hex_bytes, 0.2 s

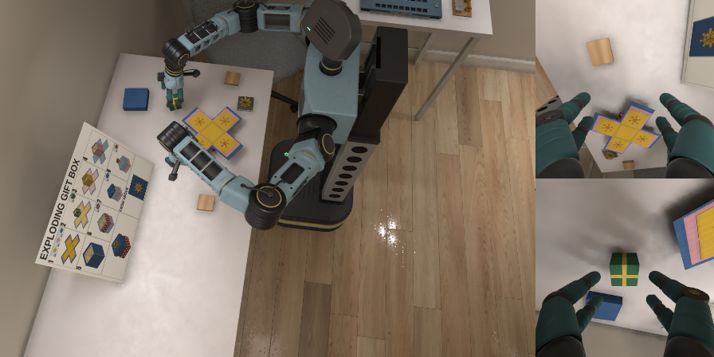R -322 1249 817, -26 96 -8, 31 0 -95, 62, tips 19 -39 131, 19 39 131, -19 39 131, -19 -39 131. L -219 1167 508, 3 100 9, -95 0 30, 90, tips 19 53 131, 19 -53 131, -19 -53 131, -19 53 131. Base. Camera 2118, 2 93 37, 100 -2 0

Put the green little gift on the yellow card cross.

81580083380080080070F80080080080080080080080080080080080080080080080080080031C800800800800800800800800800800800800800800800
